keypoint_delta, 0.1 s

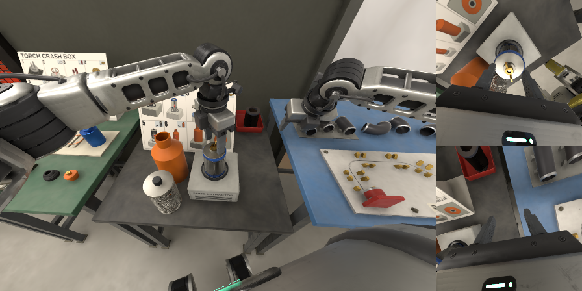R 248 310 375, 4 91 42, 99 0 -10, 61. L -11 303 298, 0 100 0, 54 0 -84, 56. Base. Head -17 47. Camera 517, 0 73 69, 100 0 0

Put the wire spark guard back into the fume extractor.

R489463495496500497497500503 L494465501502501503498499501 B500500500
